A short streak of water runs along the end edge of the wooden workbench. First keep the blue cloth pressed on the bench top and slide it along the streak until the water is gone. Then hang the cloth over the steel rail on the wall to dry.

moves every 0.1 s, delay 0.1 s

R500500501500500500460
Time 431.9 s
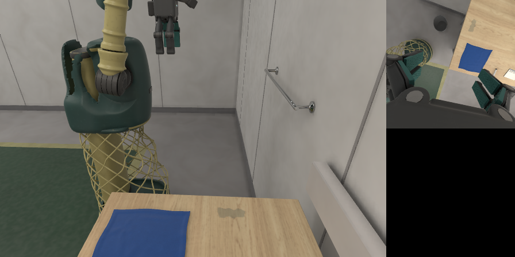C527 R481529433500600500494500400112e427454539

R500501500500500500460
R500502498500501500460e510502503
R500505496500503500500e517504504
R501509495500504500500e519505503
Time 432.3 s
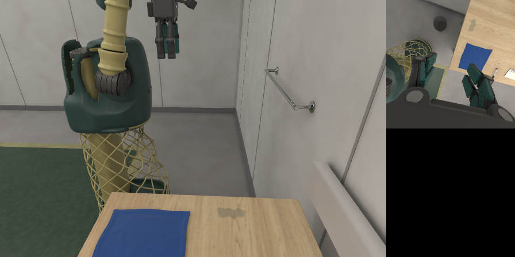C527 R481530432500600500491500400071e431454540

R501513493500505500500e523507502
R500516491500506500500e530510502
R499519488500508500500e538514502
R500522486500509500500e541515499
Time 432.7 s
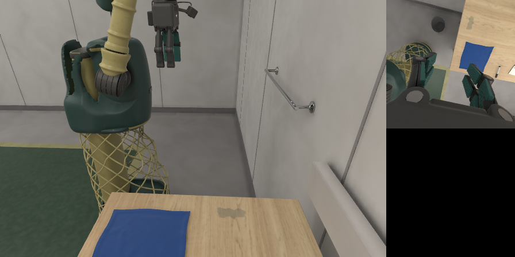C527 R481537427500600500482500402071e444459540

R500525484499511501500e533513492
R499527482499512501500e524510485
R498529479500513500500e521509480
R498532477500514500500e521510477
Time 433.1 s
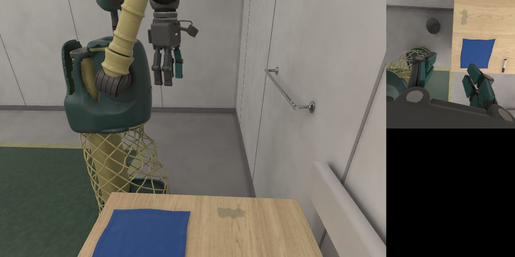C527 R480549419500600500464500407071e456464534

R499535477500514500500e522512476
R500536477499515500500e523514476
R499538476499516500500e524516474
R498539475499517500500e524517472
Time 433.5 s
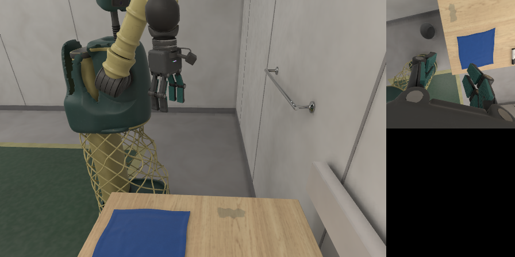C527 R480565409499600501443500418071e466470522

R499539474499517500500e523519471
R500540474499517500500e519518468
R500540474500518500500e514517466
R498539475500518499500e514519466
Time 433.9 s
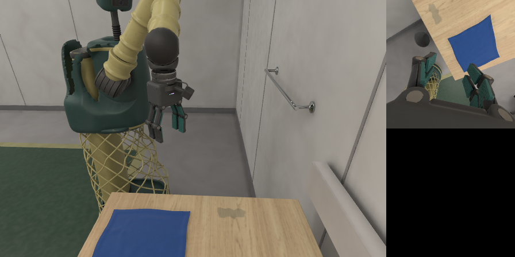C527 R480583397499600501423500436071e475478507

R499540474499517499500
R501540473499517500500
R501540474499517500500
R500540475499516500500e517529470
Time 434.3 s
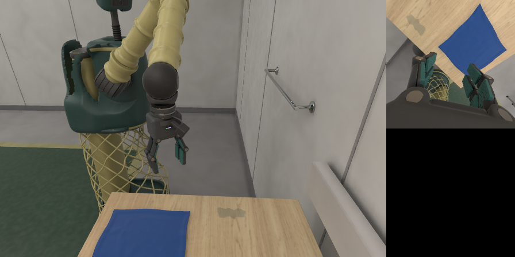C527 R479601385499600501409500458071e482489492

R500538476499515500500e516530472
R500535477499515499500e512528473
R500532479499514499500
R500530480499513500500
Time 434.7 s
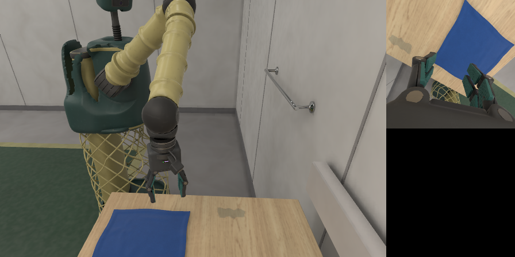C527 R479617374500600501402500480071e488502480

R500527482500512500500
R500524484500510499500
R499521486499509499500e505519485
R499518489499508500500
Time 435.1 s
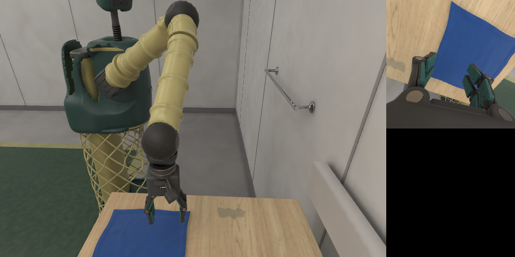C527 R479629366500600501400500497071e490512471

R501515491499507500500
R501512493499505500500
R499508496500504500500
R500504498500503499500
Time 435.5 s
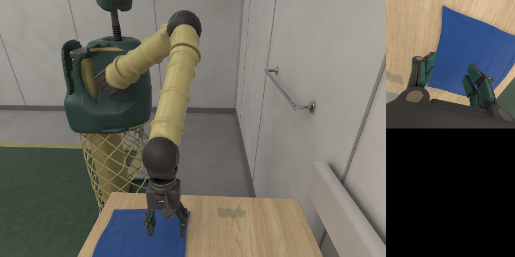C527 R479635363499600501400499506071e491518467

R501501499
hold
hold
hold
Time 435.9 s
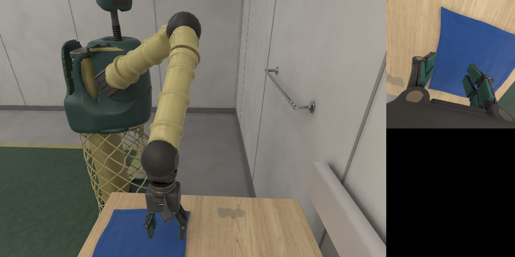C527 R479635362500600501400500507071e491518466

hold
R499498502
hold
hold
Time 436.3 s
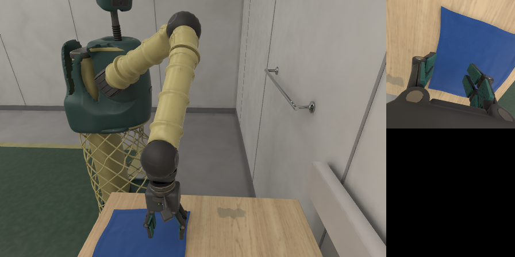C527 R479635363500600500400500507071e491518467

hold
R500500501
R500502501
R499506502
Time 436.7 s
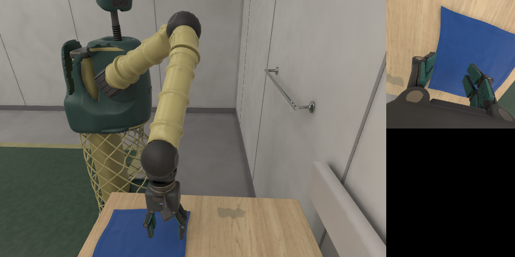C527 R479636363500600500400500507071e491518466

R499510502
R499513502
R499514502e504509497
R499515503e505510498
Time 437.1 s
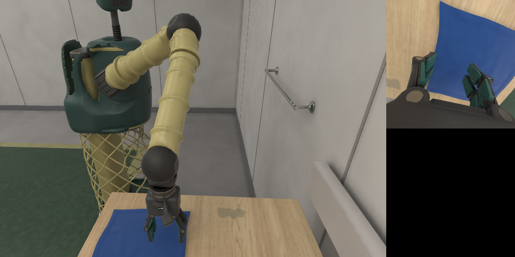C527 R479641363500600501400500506071e492520465

R500516503e502508496
R500516503
R499514503
R500512503
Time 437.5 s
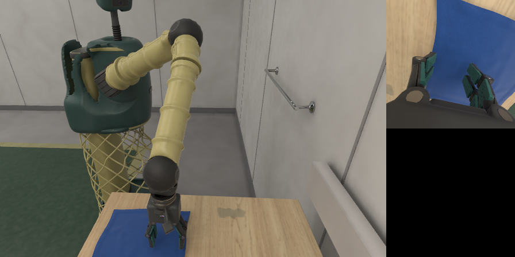C527 R478649364500600501400500507071e493524463

R500509503
R500506502
R500504501
hold
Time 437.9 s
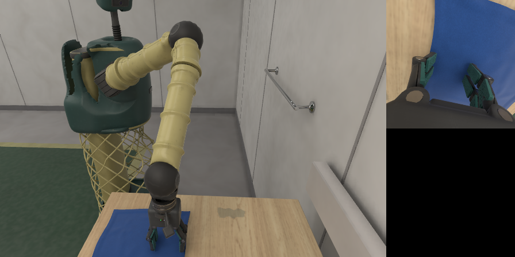C527 R479652365500600501400500507071e493525462

hold
hold
R500500501
R500502501
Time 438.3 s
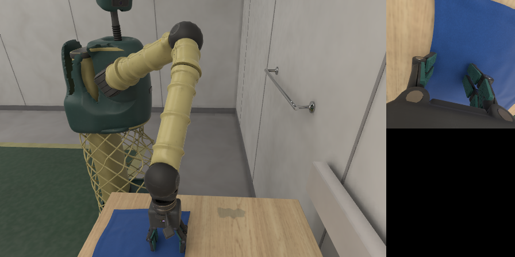C527 R479652365500600500400500507071e493525462

R500503501
R499503501
R499502501
R499503501
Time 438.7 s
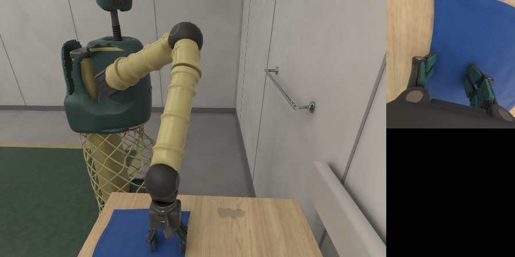C527 R479653365500600500400500507071e493525462

hold
hold
R500502501500500501490
R500501501500500501490
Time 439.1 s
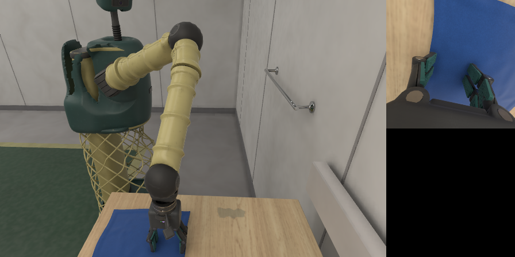C527 R479653365500600500400500507071e493526462

R499501501500500500490
R499502501500500500495
hold
hold
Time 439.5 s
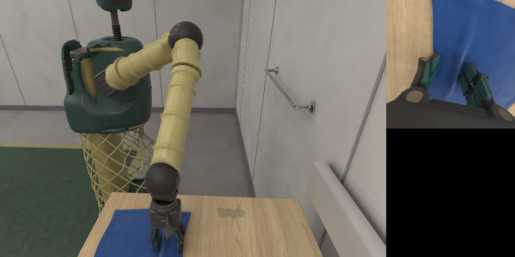C527 R479653365500600500400500506058e493525462

hold
hold
R500502501501500500490
hold
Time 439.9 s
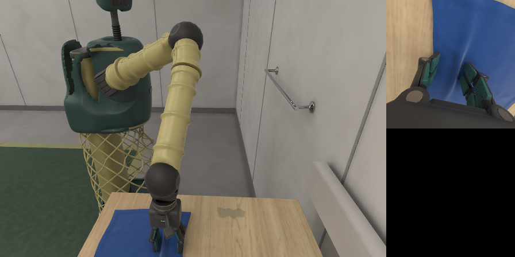C527 R479652365500600500400500506048e493525462

R499502500500500500497
hold
R500503501
hold
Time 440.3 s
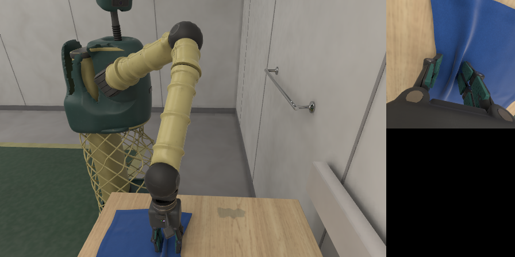C527 R479652365500600500400500506046e493525462

hold
R500503500500500500490
R500502500500500500490
R499502501500500500497
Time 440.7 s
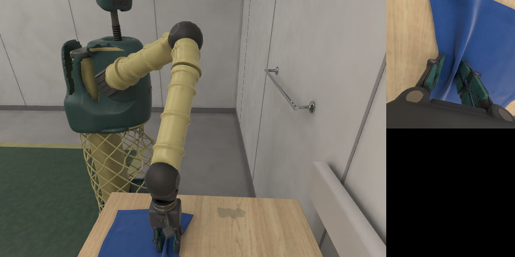C527 R479652365500600500400500506036e493525462

hold
R500503501
hold
hold
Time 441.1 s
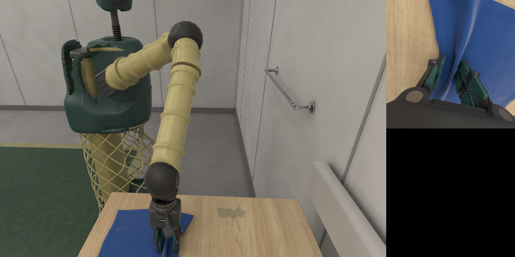C527 R479652365500600500400500506034e493525462

hold
R500503501501500500490
R500503501501500500490
R500503500500500500497
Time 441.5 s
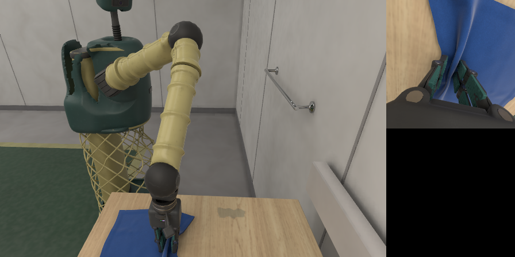C527 R479652365500600501400500506024e492525462

hold
R500502501
hold
hold
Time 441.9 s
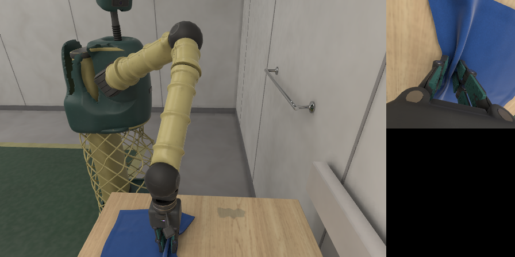C527 R479652365500600500400500506022e493525462

R500503501500500500490
hold
hold
hold
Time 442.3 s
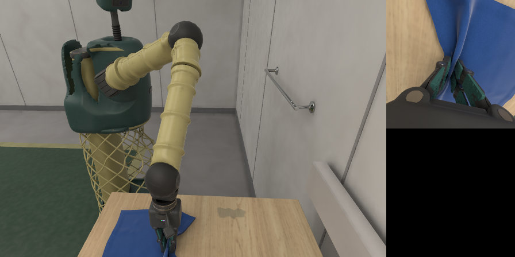C527 R479652365500600500400500506013e493525462

hold
hold
R499503501500500500494
R499503501500500500494
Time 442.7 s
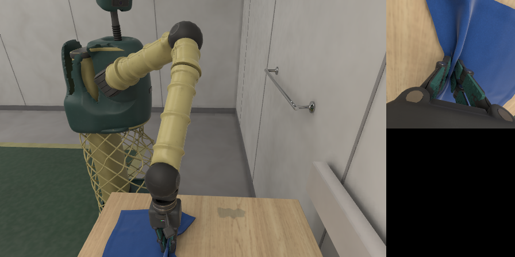C527 R479652365500600500400500506009e493525462

R500503500500500500495
hold
hold
hold
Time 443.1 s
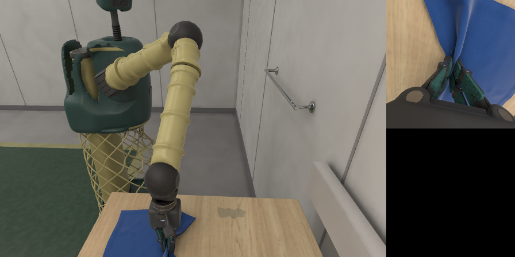C527 R479652365500600500400500506007e492525462

hold
hold
hold
hold
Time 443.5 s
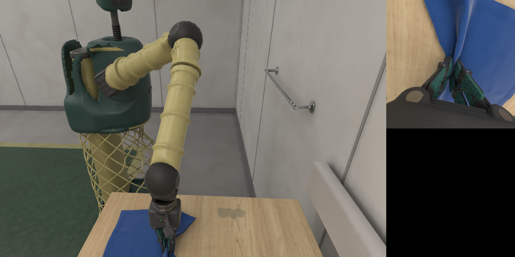C527 R479652365500600500400500506007e492525462

hold
hold
hold
R501500507
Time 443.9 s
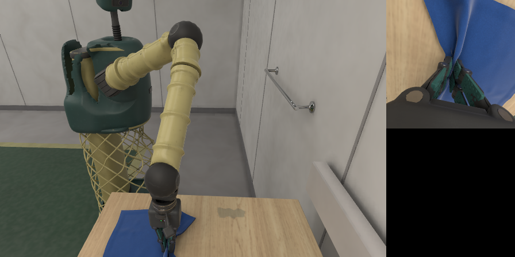C527 R479652365500600500400500506007e492525462

R503497513e506496511
R505497517
R505498519
R505499520
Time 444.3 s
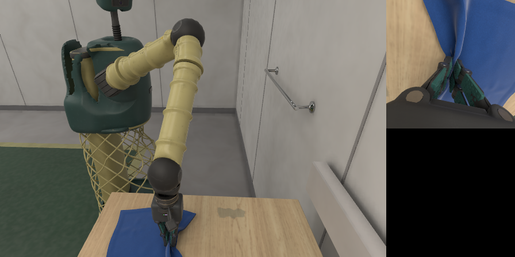C527 R480652371500600500400500506007e495522467

R506499521
R507498523
R509498525e508495519
R511499525e510497521
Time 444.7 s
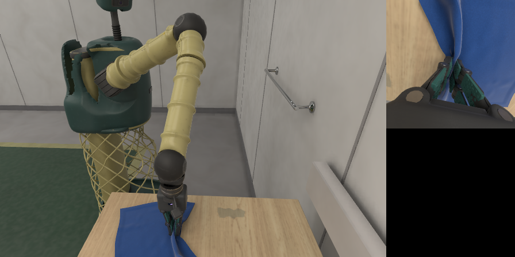C527 R484651381500600500400500506007e497519475

R513500525
R514501524
R515500522
R517500520
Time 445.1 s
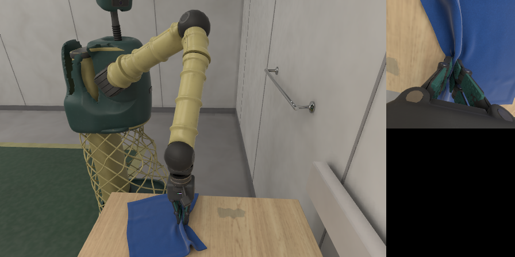C527 R490652391500600500400500506007e500517483

R520500517
R520500513e510506516
R520501509
R520502506
